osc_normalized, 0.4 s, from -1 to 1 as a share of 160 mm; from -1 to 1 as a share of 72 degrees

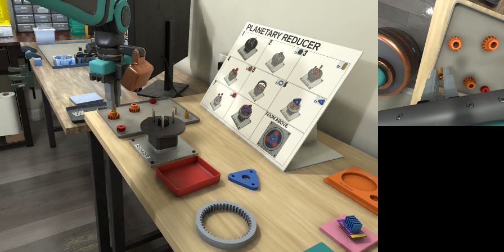R 406 414 72, 0 0 -100, 79 61 -1, 11. Camera 255 -378 394, 39 81 -43, 91 -41 5

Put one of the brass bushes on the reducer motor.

[0.114, -0.232, 0.355, 0.002, -0.003, -0.007, 1.00]
